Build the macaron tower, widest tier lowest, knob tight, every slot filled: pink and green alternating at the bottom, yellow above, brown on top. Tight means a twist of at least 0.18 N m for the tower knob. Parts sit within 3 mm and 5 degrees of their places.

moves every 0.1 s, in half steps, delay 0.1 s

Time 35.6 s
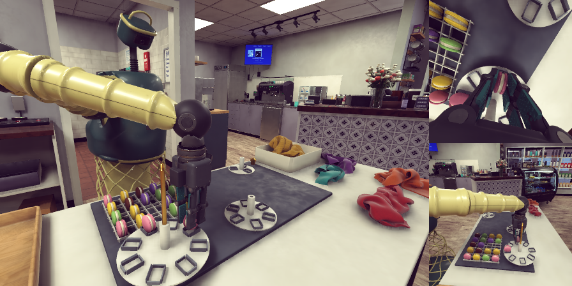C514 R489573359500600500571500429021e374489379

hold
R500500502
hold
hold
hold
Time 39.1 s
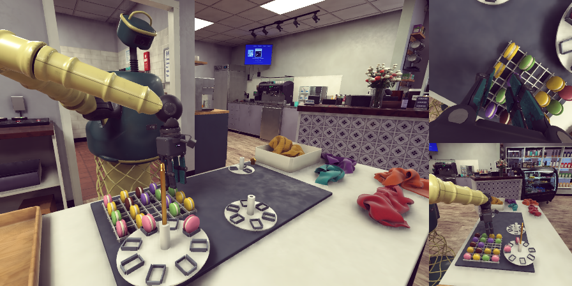C514 R470571408507600495440500420033e356473383

R484506543498532500500
R488504534500526500500
R493504522500518500500
R497502511
hold
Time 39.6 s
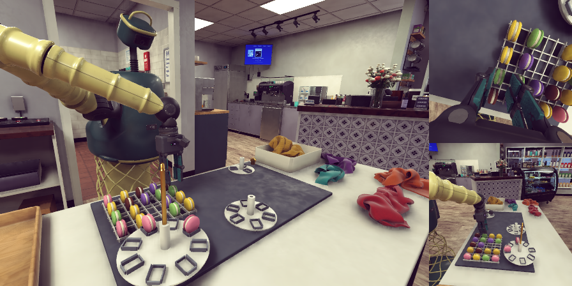C514 R466573418506599491421500439033e358469385

hold
R500522502
R500544502
R500548500
R500538500
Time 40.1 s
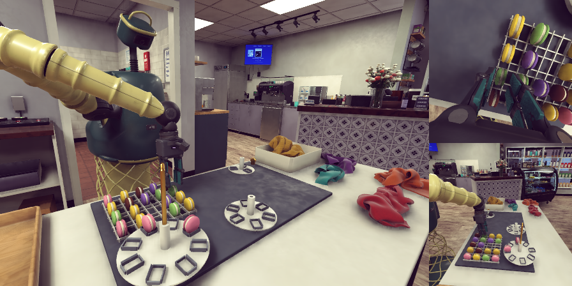C514 R466578418506599491420499440033e360471384

R500520502
R500506502
hold
hold
R500498500500500500467
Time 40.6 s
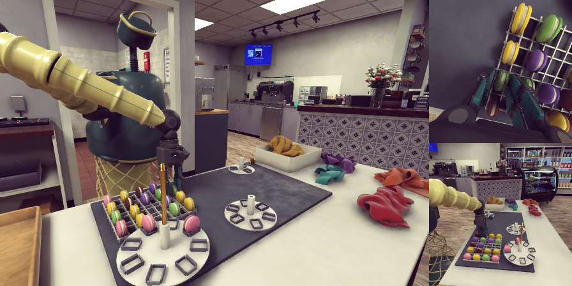C514 R466583418506599491420500439033e362473383

hold
hold
hold
R500496500
R500480500e489500499
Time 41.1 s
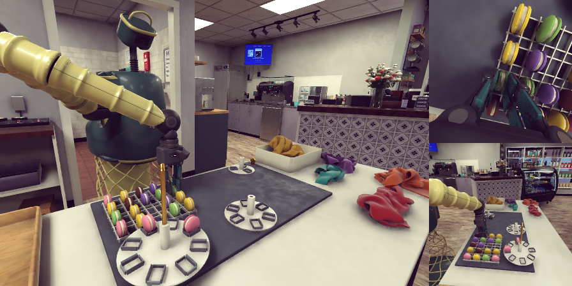C514 R466583418506599492420500439021e362473383

R501460498500502498500
R506444474500512498500
R512436448498522499500
R516446426496528499500
R517464413496530499500
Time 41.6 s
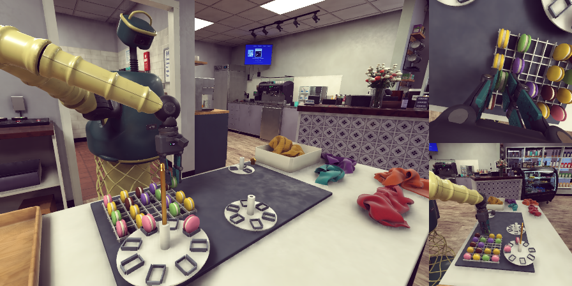C514 R468570410507599490414500449021e357470385

R518480407495532497500
R519490404493534498500
R517494405491534498500
R518498407492532500500
R518506409494530500500e524512496
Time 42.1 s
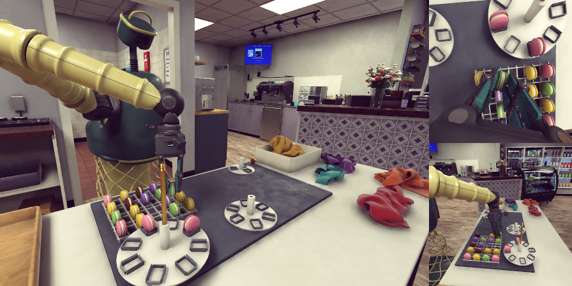C514 R473566384504599484402500478021e357468385

R518514415494530500500
R513524435494524500500
R509524461496516499500
R504516484496508499500
R501506498
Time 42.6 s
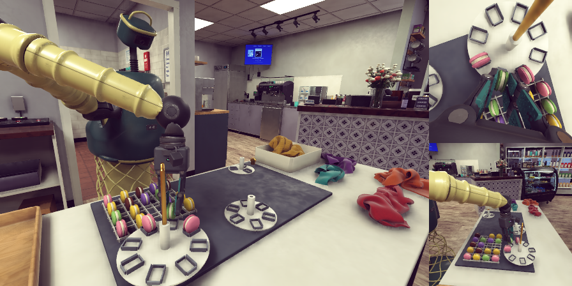C514 R476571367500598480400500500021e363471384

hold
hold
R500504500
R501510498
R503518497
R501520498
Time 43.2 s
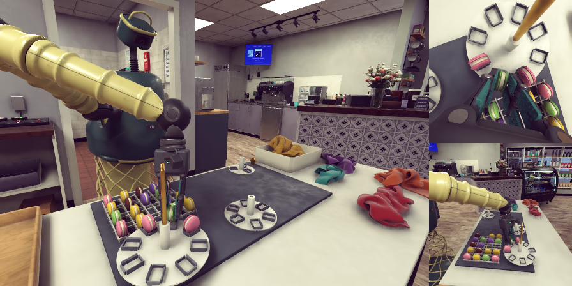C514 R476572366500598479400500500021e364472384

R500512500
hold
hold
R500502500502502500514
R500502500502502500512
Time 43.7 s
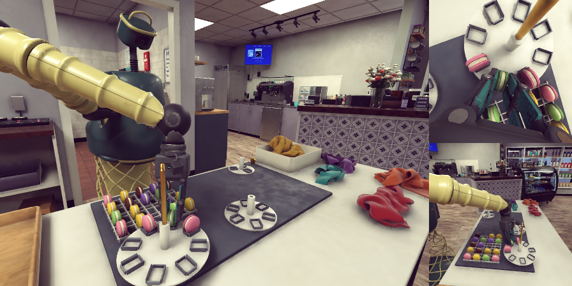C514 R476575366500598479400500500021e365473384

R500500500500500500500
hold
R502494501
R500480502
R499460502500498500500
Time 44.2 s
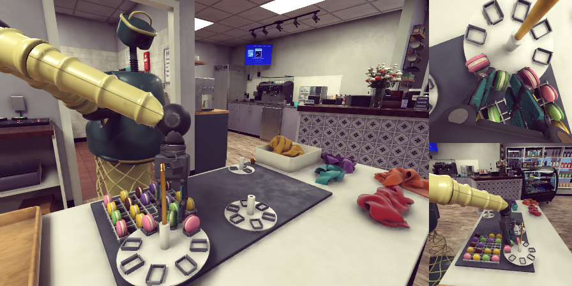C514 R476575366500598479400500500033e365473384

R489438505504488499500
R475430508506478500500
R452456514509472502500
R432490517511468503500
R422514519511468503500
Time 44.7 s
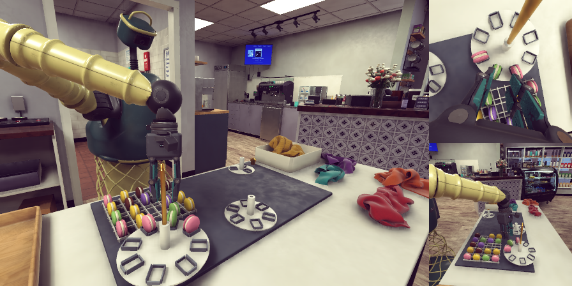C514 R471561368503599483401500486033e354469385

R420526520511468503500e414538495
R423530521511468503500e419544496
R423530521510468506500
R423534521510468506500
R429534520510470506500
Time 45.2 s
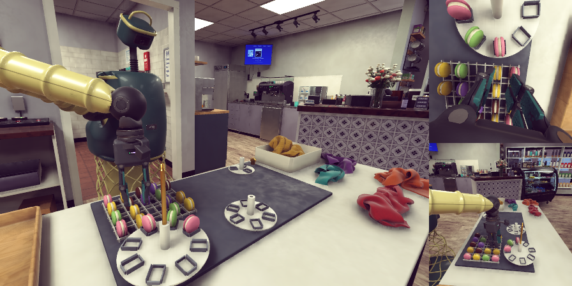C514 R449567373503600494410500456033e331479384

R444526514507476504500
R461516508505484505500
R481506505503492503500
hold
hold
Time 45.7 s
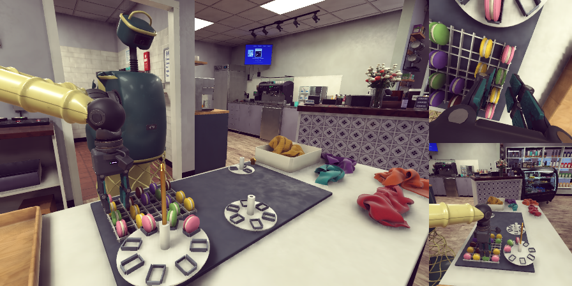C514 R436573376500600500420500440033e319485385

hold
R500522500
R498542500
R498546500
R499538502
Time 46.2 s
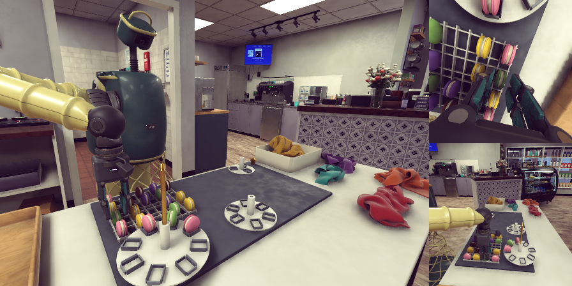C514 R435579376500600500420500440033e320486385

R499522502
hold
hold
hold
R502498501500500500467
hold
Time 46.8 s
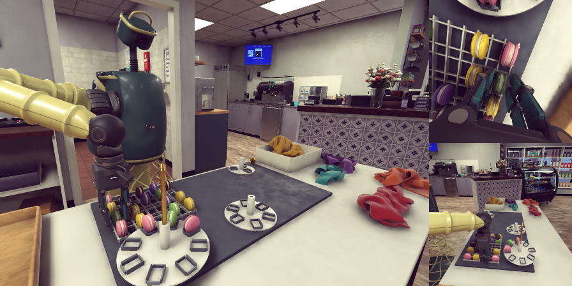C514 R435584376500600500420500440033e321488384

hold
R500500500
hold
hold
R500486502
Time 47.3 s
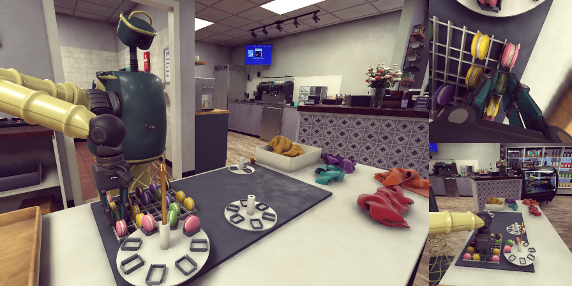C514 R435583376500600500420500440021e321488384

R500464500
R506444484500506500500
R520432456500516500500
R532440430500524502500e532480496
R540458414500528502500
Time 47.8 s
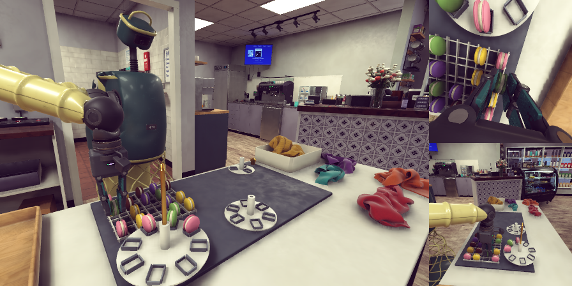C514 R438571369500600500416501447021e321484385

R543470409498530500500
R544474411498530499500
R546474412498530499500
R551476409498530500500
R562484410498530500500
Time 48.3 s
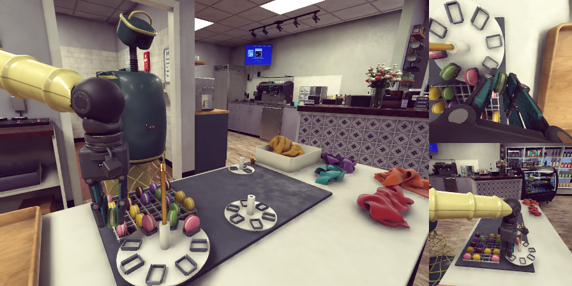C514 R450563344500600501404500472021e337480383

R573496422498530500500
R582510442496528499500
R592528465496526499500
R580540482498518499500
R552546493498508499500
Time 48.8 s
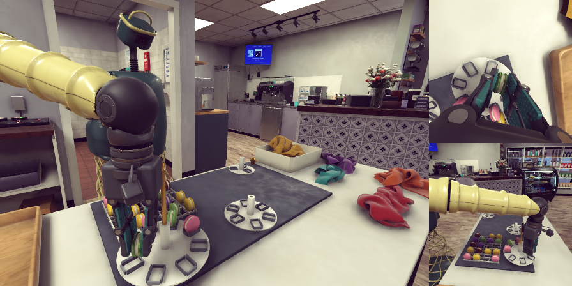C514 R472565328500600501400500498021e365480381

R522536499
R506516500
hold
hold
hold
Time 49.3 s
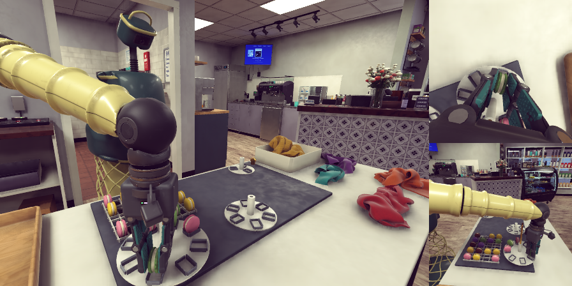C514 R476571327500600500400500500021e372483381

R500506502
R500510502
R500518502
R500520500
R500514500
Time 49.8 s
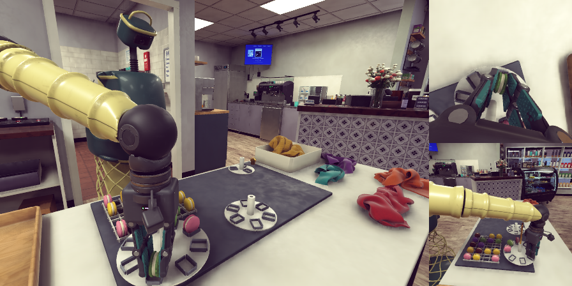C514 R476574327500600500400500500021e373484380

hold
hold
R500500500
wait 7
R500500502500500500514
R500500502500500500512
hold
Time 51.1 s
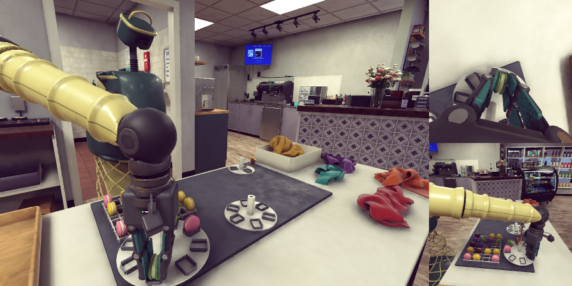C514 R476575327500600500400500500022e373485380

R500500500
R500494500
R500474500
R497452503
R475434508500496500500
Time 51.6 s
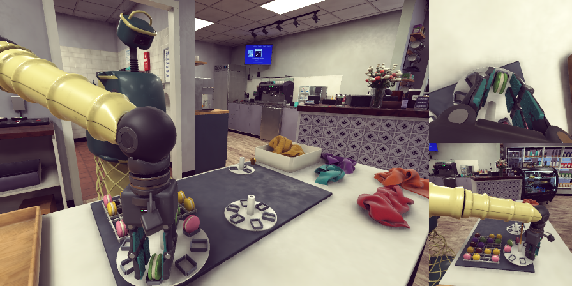C514 R476573327500600500400500500033e373484380

R450432513500488502500
R423454521500476500500
R412482534500468500500
R422498559500466502500
R443502584500464502500
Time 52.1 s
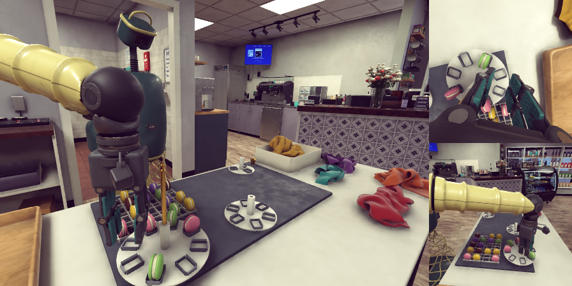C514 R461560332501600499401501484033e353478382

R458512597502464501500
R463526600502464501500
R462542594502464501500
R465550581502466501500
R475548556502474501500
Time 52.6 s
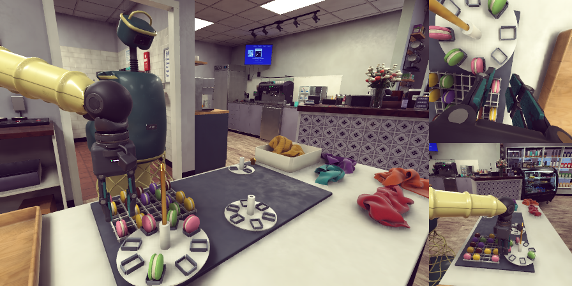C514 R448566356500600499412500452033e334479383

R487542532502482501500
R497524513500490500500
hold
hold
R499520504
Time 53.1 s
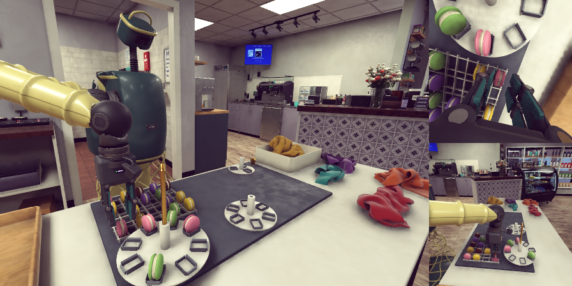C514 R444574364500600499420500439033e330482383

R499540504e504522493
R499546502e506522492
R499538502
R499522504500500500500
hold
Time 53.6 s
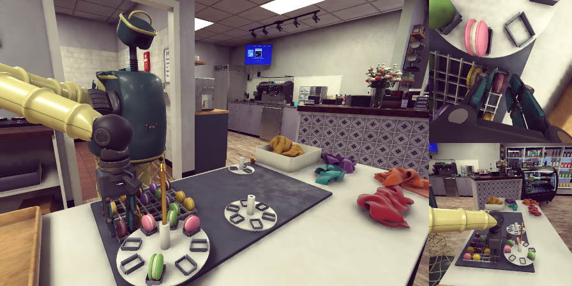C514 R444583364500600500420500440033e332486382

hold
hold
R500498500500500500467
hold
hold
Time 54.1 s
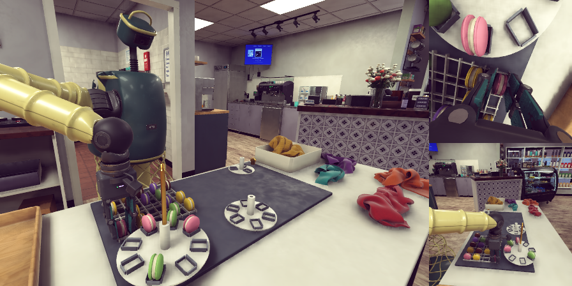C514 R444584365500600500420500440021e332486382

hold
R500496502
R500478502
R503456497
R515444469500498500500
R526446440
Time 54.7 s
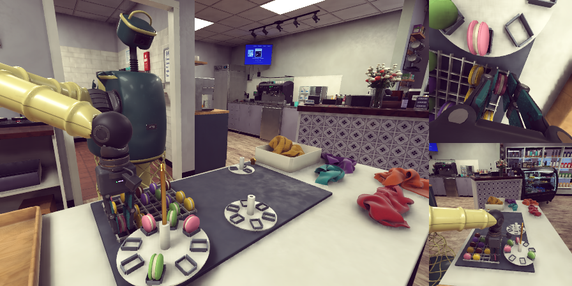C514 R444579364500600500420500440021e331484382

R531454420500496502500
R534460413500494500500
R536462415
R539462418498496500500
R548466422498494500500
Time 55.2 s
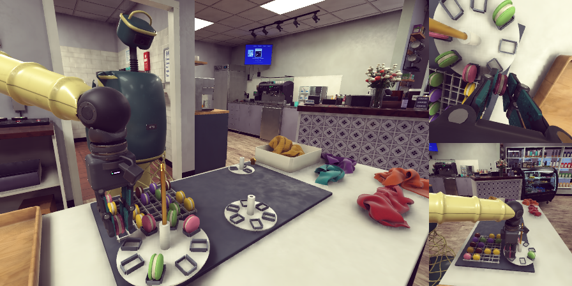C514 R452566343500600501422501437021e342481381

R560470427498494499500
R573478438
R587488453496496501500
R597500476496494501500
R598512498498494500500
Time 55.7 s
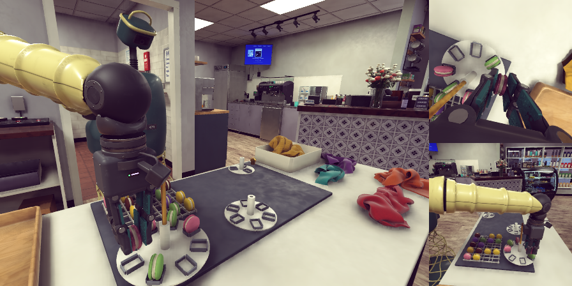C514 R470559325500600501426501433021e366481381

R582530529498496499500
R560546549498496499500
R535550541498496499500
R516546523
R507528511502498500500
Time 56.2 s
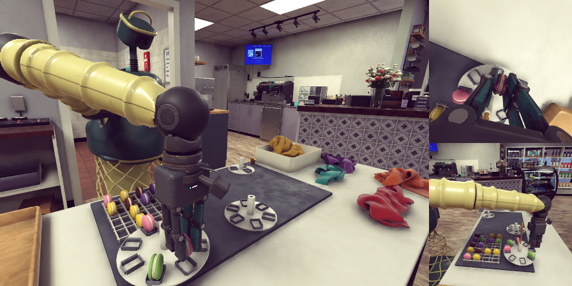C514 R489568331499600499429499430021e383485382

R501508504
hold
hold
R500504502
R498510500
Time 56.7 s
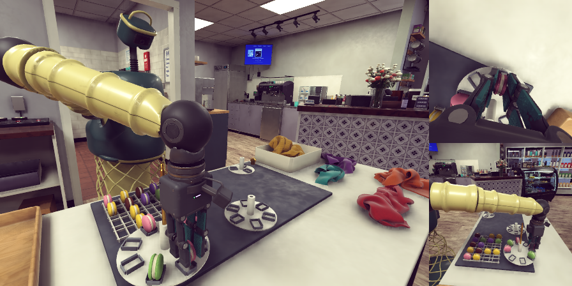C514 R490572332500600500429500429021e384486382

R498514500
R499516502
R500512502
hold
hold
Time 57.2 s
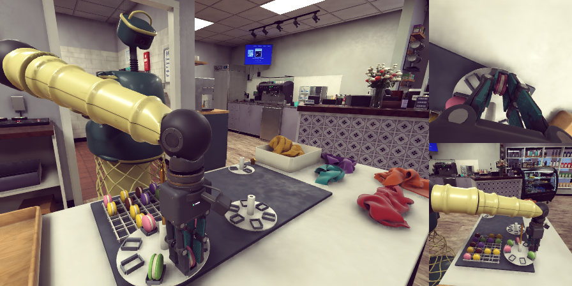C514 R490575332500600500429500429021e384488381

R500500500500500500514
R500500500500500500512
R500500502
hold
R500492502
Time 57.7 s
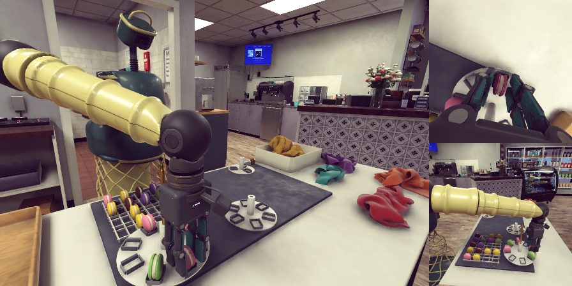C514 R490576332500600500429500429033e384488381

R500474500
R503452505
R519438528500502500500
R541436556500504500500
R554448577498506500500
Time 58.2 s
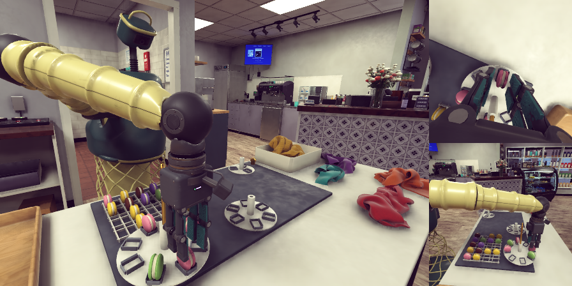C514 R491567335500600501429500430033e384484383

R550462586498506500500
R525474593500506500500
R496482598502506500500
R462494594502506500500e446478497
R439506585
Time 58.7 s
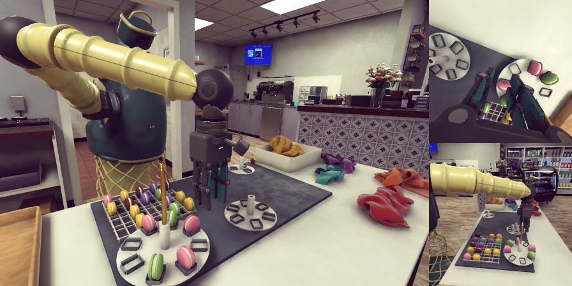C514 R500557359500600499425500434033e385473386

R431524577502504500500
R430540573502506501500
R433554568502506501500
R436562559502506501500
R449554544
